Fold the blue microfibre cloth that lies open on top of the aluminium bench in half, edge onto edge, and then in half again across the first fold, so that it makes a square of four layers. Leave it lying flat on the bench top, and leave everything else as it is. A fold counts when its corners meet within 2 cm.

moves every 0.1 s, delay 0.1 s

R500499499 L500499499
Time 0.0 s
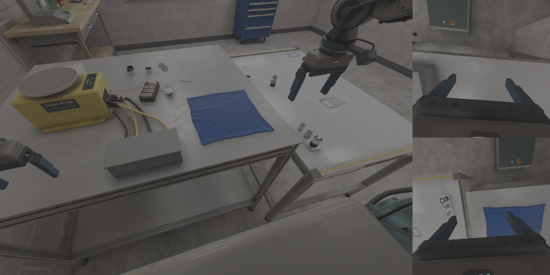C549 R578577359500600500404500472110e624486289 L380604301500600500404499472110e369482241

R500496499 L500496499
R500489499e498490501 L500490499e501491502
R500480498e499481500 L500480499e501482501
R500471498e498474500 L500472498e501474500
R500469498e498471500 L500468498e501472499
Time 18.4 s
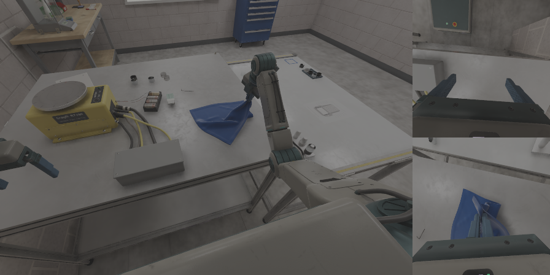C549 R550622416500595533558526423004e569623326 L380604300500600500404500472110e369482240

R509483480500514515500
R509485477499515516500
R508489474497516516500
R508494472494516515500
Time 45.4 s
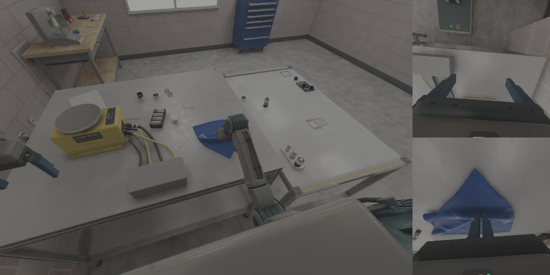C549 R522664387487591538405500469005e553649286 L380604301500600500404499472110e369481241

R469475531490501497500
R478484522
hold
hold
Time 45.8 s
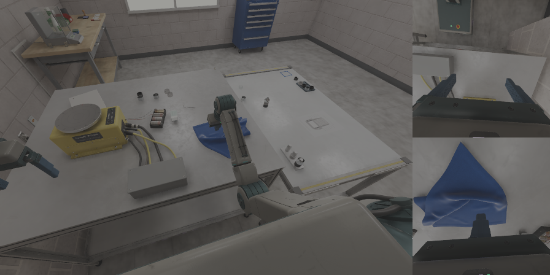C549 R512655398491596528405500470000e541641302 L380604300500600500404500472110e370481240

R501498499
hold
hold
hold
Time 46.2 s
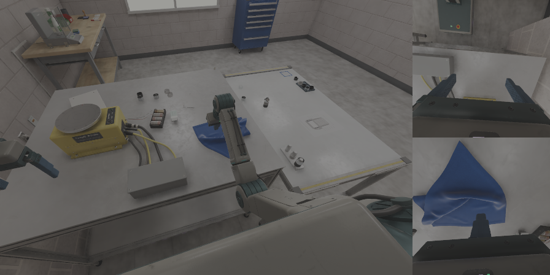C549 R511655398491596528405500470000e539640304 L380604300500600500404500472110e369482240

R509505488502500501511
R518510475504500501526
R528516461506500502500 L502498498
R533518454507499502538
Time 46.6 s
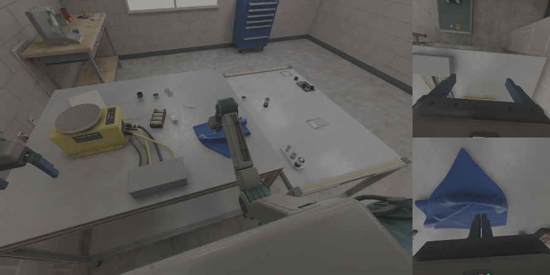C549 R515657393491595531405500470014e542642299 L380604300500600500404500472110e370481240

R537520450507499503500
R536520451507499503507
R530518459506499502500
R522514469505500501500
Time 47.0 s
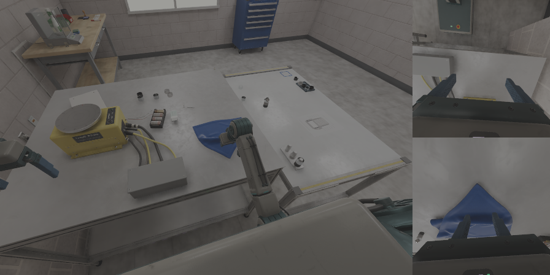C549 R526664378487591539405500469048e556651281 L380604301500600500404500472110e369482240

R513508481503500501500
hold
hold
hold
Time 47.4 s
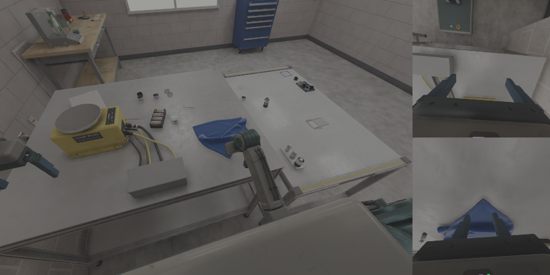C549 R530667371486590542405500469048e565653270 L380604301500600500404500472110e369482241

hold
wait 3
R502500500
hold
hold
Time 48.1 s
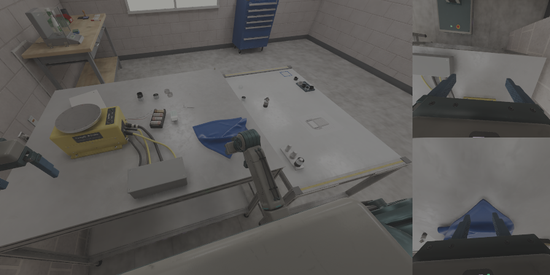C549 R530667371486590542405500469048e565653270 L380604301500600500404500472110e369481241

hold
R497507507500502500500
R492515515500504500500
R490520517500505500500
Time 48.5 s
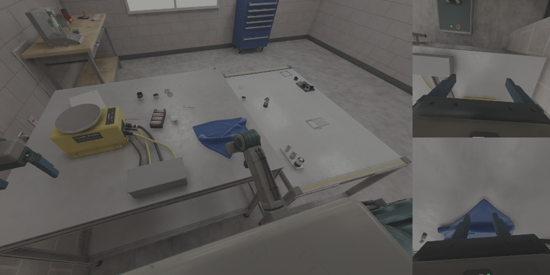C549 R530668372487590542405500469048e565653270 L380604301500600500404500472110e369482240

R492522514
R496521508
R499519503
R500512500
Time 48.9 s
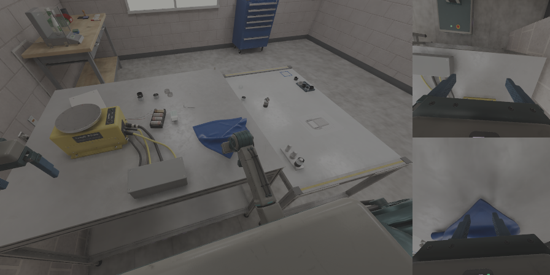C549 R528676377489590542404500474048e560653271 L380604301500600500404500472110e370481240

R501505499500501500490
R501502501
R501502503500500500490
R500502504500500500490
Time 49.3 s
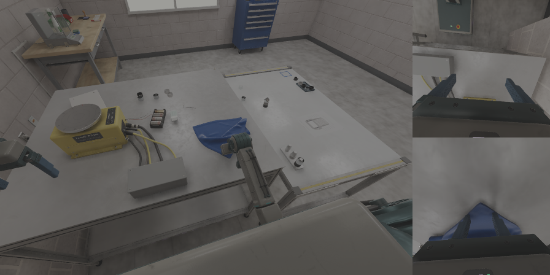C549 R527678378489590542403500474048e559653272 L380604301500600500404500472110e369482241

R501502505500500500490
R501502505500500500490
R502502504500500500490
R501502504500500500490
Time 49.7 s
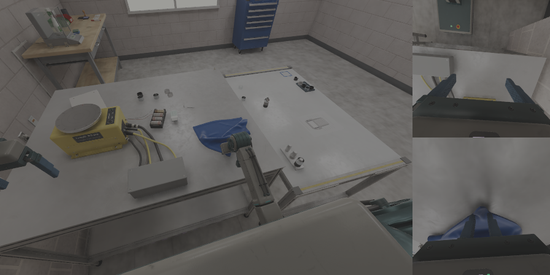C549 R527678379489590543403500474026e559653273 L380604301500600500404500472110e370482241

R501502504500500500491
R501502504499500500492
R501502504
hold
